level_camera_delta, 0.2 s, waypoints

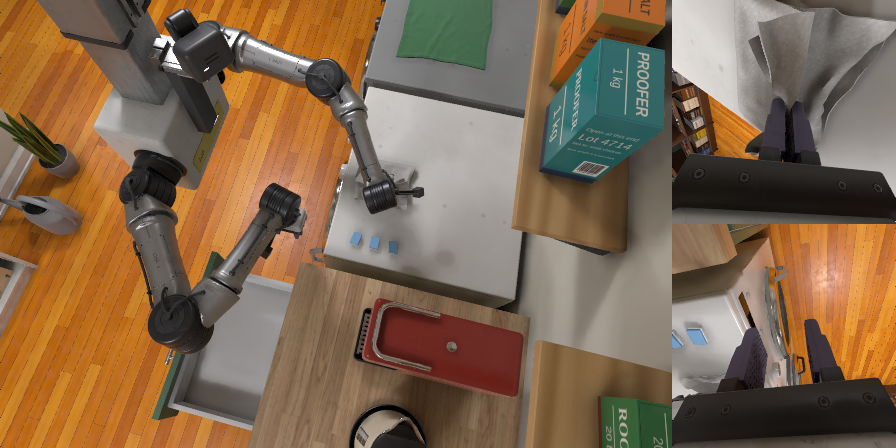R -128 1064 365, 0 100 -1, -97 0 24, 40. L 129 1128 516, 12 83 55, -18 56 -81, 4. Base. Camera 2036, 0 94 33, 100 0 0

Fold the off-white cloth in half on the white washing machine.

R501500500500500500500 L498515487501500499501 B500500500
